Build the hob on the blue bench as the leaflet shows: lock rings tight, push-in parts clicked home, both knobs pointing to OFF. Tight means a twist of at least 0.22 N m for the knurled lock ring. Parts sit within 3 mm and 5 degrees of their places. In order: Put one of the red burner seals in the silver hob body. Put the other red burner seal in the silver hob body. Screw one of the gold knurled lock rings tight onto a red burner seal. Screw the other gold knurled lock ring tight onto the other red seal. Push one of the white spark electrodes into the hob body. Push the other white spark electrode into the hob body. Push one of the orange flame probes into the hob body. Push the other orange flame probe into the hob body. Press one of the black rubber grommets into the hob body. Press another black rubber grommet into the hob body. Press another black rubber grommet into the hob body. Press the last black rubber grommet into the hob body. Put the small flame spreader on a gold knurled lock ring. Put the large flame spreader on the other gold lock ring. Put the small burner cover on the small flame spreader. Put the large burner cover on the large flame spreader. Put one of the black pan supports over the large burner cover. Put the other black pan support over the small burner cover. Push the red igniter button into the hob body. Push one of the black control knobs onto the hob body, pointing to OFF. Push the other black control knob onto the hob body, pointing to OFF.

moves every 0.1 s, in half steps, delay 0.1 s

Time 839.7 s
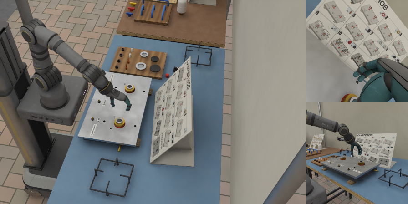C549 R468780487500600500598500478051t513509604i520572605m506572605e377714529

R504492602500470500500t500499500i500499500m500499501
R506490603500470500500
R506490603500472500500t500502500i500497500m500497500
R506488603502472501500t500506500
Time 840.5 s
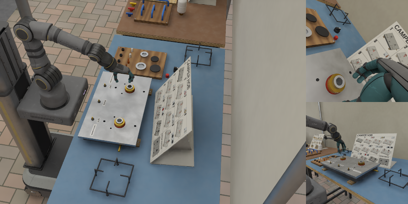C549 R469776525500600499599500514042t513512604i520567605m506567605e369715533

R506504600500478500500t500506500i500497500m500496500
R504508599502480501500t499498500i500500501m500500501
R504512599502480501500t499500500i500499500
R503512601502480501500t500498500i500499500m499500500
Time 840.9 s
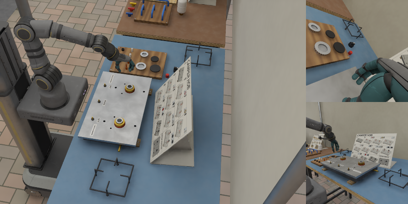C549 R470778543499600499596501527038t513515604i520566606m506565606e369715533

R504512602501480498500t500501500m500499500
R507510602501480498500t501505499i500497499m500497499
R507512602501478498500t500501500i500499500m500499500
R509512600502478501500t501508499i500496500m500496499
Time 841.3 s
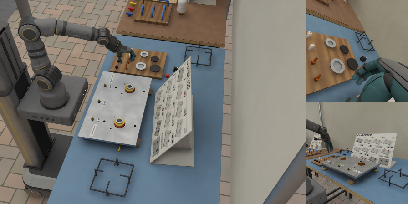C549 R471780562500600499592501540034t513517604i520563605m505564605e374714532

R506514600502480501500t500500501i500498500m500498500
R509512600502480501500t500505500i500497500m500497500
R507514599501480498500t499498500i500500501m500500501
R508520594501480498500i500499500m500499500
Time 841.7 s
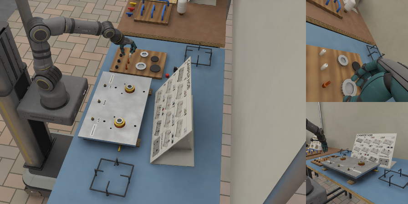C549 R472782581499600499586501551028t513520604i520561605m505561605e385714530

R504532586501484498500t500498500
R507550568
R506560546
R507554529503498500500
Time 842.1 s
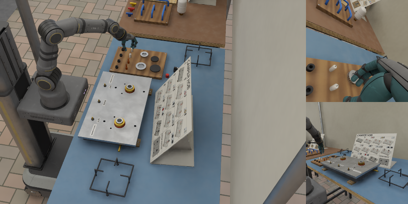C549 R474792595499600499582501557030t513518604i520560605m505561605e398716530

R503538518
hold
R500506500500500500500
hold
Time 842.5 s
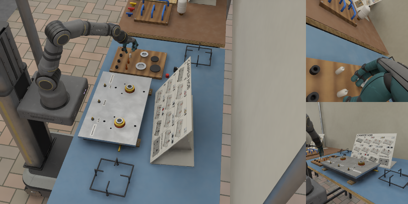C549 R474796597499600500582501558030t513518604i520560605m505561605e402718530

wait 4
R500498497
hold
hold
hold
R501504498
R503508500i500501500
R503516503t500505500i500498500m500498500
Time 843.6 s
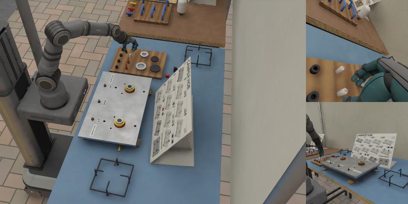C549 R474796597499600499582501558030t513518604i520560605m505561605e402718530

R503522503t500501500i500499500m500499500
R500528503t500506499i500497499m500497499
R498530499t500499500i500501500m500500501
R498524499i500501500m500501500
